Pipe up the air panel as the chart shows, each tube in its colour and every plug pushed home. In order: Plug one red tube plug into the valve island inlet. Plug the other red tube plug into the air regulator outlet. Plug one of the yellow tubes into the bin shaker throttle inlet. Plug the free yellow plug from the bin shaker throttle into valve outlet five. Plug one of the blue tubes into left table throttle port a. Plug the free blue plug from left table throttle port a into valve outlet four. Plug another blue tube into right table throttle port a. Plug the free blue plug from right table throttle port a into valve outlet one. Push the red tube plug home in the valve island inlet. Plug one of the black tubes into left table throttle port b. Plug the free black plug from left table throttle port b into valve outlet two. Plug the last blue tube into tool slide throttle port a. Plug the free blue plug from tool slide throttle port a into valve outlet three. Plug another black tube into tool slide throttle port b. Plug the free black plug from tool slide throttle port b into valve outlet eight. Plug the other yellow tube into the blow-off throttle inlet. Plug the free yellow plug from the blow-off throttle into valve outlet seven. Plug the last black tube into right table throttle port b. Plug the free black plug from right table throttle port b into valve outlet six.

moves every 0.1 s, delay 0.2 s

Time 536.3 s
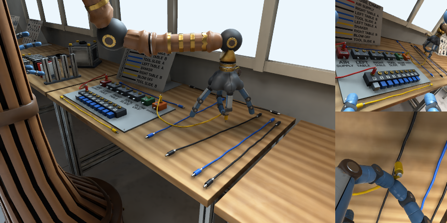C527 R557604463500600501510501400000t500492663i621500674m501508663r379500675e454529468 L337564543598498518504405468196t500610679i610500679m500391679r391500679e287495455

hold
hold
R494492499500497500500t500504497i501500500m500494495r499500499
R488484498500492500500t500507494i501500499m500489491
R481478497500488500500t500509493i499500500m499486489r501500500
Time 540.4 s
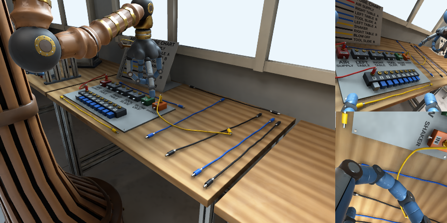C527 R480578477499600500596500529000t500494662i615500677m501506662r385500677e425527392 L337564543598498518504405468196t500610679i610500679m500391679r391500679e287495455

hold
R491502507500493500500
R481504514500486500500e510498496
R477505517500484500500
R477505517500484500500
R478505518500484500500
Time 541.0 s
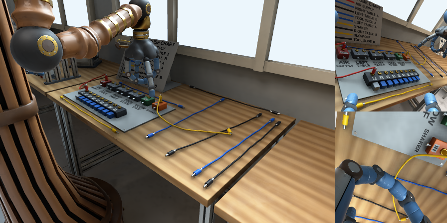C527 R476579480499600500592500539000t500494662i615500677m501506662r385500677e427527392 L337564543598498518504405468196t500610679i610500679m500391679r391500679e287495455

R479506517500484500500
R477508518500484500500
R475510518500484500500e511501505
R474512520500484501500
R474514521500484501500
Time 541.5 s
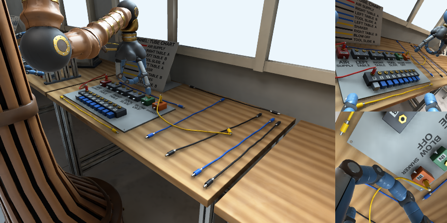C527 R464583489500600500576500565000t500494662i615500677m501506662r385500677e432527393 L337564543598498518504405468196t500610679i610500679m500391679r391500679e287495455

R475514520500485500500
R476514519501485500500e509503510
R478513518501484501500
R479511517500484501500
R480509516500486500500
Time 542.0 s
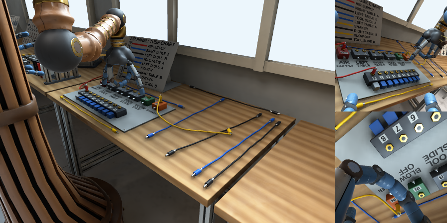C527 R451590500500600499554501584000t500494662i615500677m501506662r385500677e437529399 L337564543598498518504405468196t500610679i610500679m500391679r391500679e287495455

R481507515501489500500
R482505513500492500500
R482504514500493500500
R483504514500494501500
R484504512500494501500
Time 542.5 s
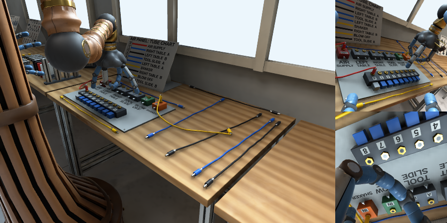C527 R440595509500600499532501595000t500494662i615500677m501506662r385500677e438532406 L337564543598498518504405468196t500610679i610500679m500391679r391500679e287495455

R485504511501495500500
R488504510501495500500e502501509
R492504508500494500500
R495505505500495500500
R499506501
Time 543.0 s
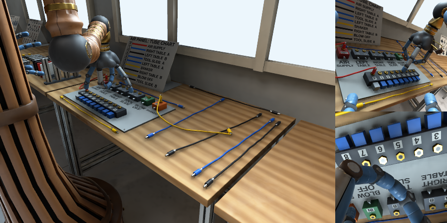C527 R432597515500600499522501598000t500494662i615500677m501506662r385500677e437533412 L337564543598498518504405468196t500610679i610500679m500391679r391500679e287495455

R500506500500499501500
R501505499
R501504499
hold
hold
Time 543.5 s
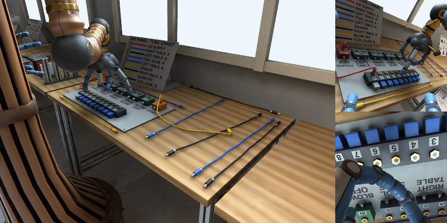C527 R430600516499600499517501599000t500494662i615500677m501506662r385500677e438534414 L337564543598498518504405468196t500610679i610500679m500391679r391500679e287495455

hold
R505494499t500507493i503500498m499488489r497500498
R511488497500501500500t500500497i515500492m499496495r485500492
R518485493t500493500i522500488m500507499r478500488
R525484490500501500500t500490501i520500488m500510501r480500488
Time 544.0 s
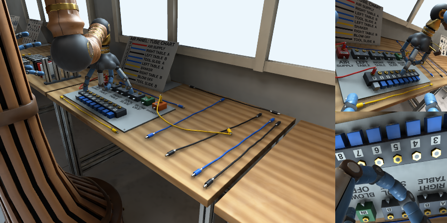C527 R432599516499600499517501599000t500493662i617500676m500506662r384500677e438533413 L337564543598498518504405468196t500610679i610500679m500391679r391500679e287495455

R531487487500501500500i516500489r484500489
R535491484500502500500i507500494r490500491e506495485
R539492481r490500491
R544492479i505500496
R547492476500501499500i505500496r497500497
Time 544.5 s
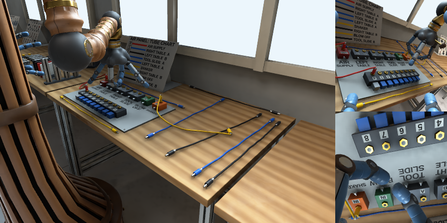C527 R447592509499600500519500598013t500483662i639500663m500516662r360500663e439532407 L337564543598498518504405468196t500610679i610500679m500391679r391500679e287495455

R549494474r497500497e506493483
R551496473i504500496
R552496474500501500500i503500497r497500497
R551498476r497500497e504495492
R548500477499502499500r497500497
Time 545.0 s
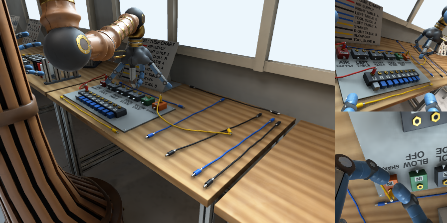C527 R473588495499600500520500598013t500483662i644500659m500516663r360500663e441528398 L337564543598498518504405468196t500610679i610500679m500391679r391500679e287495455

R547502478r497500497
R547503478500501499500e505499499
R547505478500501499500r495500496
R547507478500502499500e508499501
R546511479
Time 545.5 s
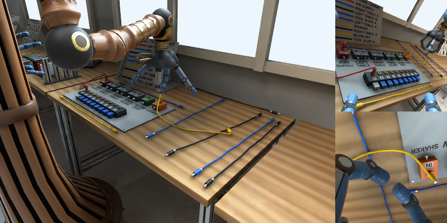C527 R500589482499600500522501597013t500483662i646500657m500516663r363500665e443527396 L337564543598498518504405468196t500610679i610500679m500391679r391500679e287495455

R545513480r495500496
R544513482500501499500r495500496
R542513483500502498500e516498506
R540514484
R538514484499501498500r498500498
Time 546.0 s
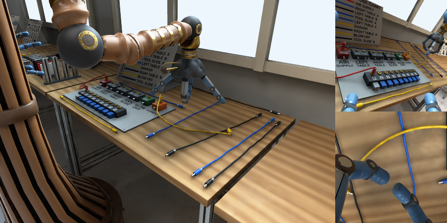C527 R525595470498600500525500597013t500483662i646500657m500516663r355500659e449527399 L337564543598498518504405468196t500610679i610500679m500391679r391500679e287495455

R536513484
R535513485500501498500
R535513484
R534513483500501499500
R532513484500501499500
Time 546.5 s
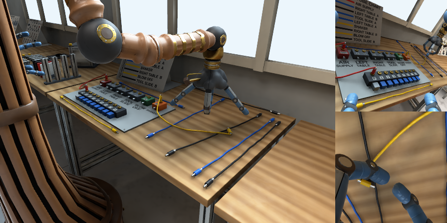C527 R545603461498600499527501596013t500483662i646500657m500516663r356500659e461524401 L337564543598498518504405468196t500610679i610500679m500391679r391500679e287495455

R528514487
R520514490500501498500
R512514493
R504514497
R500514500
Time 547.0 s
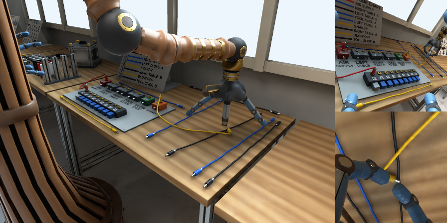C527 R560611453498600500528501596013t500483662i646500657m500516663r356500659e473519402 L337564543598498518504405468196t500610679i610500679m500391679r391500679e287495455

R498512501
R499507501
R499503501
hold
hold
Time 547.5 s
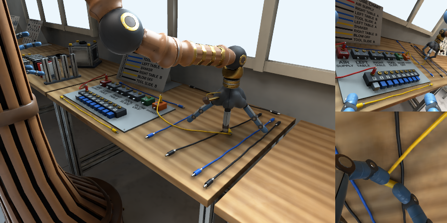C527 R560617453499600500528501596013t500483662i646500657m500516663r356500659e474519403 L337564543598498518504405468196t500610679i610500679m500391679r391500679e287495455

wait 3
R499499500
hold
hold
R499500499
R499502498
R499504498
R499505498
